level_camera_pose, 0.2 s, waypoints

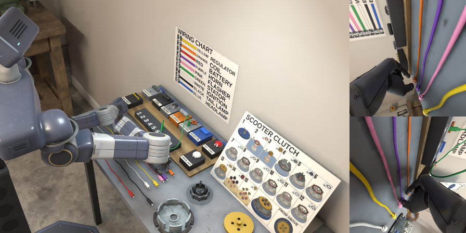R -6 1098 993, 35 53 -77, 81 25 54, 7, tips 15 31 124, 16 63 125, 6 44 74, -10 40 66, -21 39 59. L -250 1087 1369, -45 55 70, -83 4 -56, 7, tips 15 -31 125, 16 -63 125, 6 -43 74, -10 -40 66, -22 -40 59. Base. Camera 1114, 2 63 77, 100 -4 0
R499775498535553423581525554007t500500500i500500500m500500500r500500500l500500500 L437772592455555570417504444007t500500500i500500500m500500500r500500500l500500500 B500500500

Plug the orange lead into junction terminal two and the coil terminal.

R499773498535553423581525554007i500500501 Lt500499500i499501500
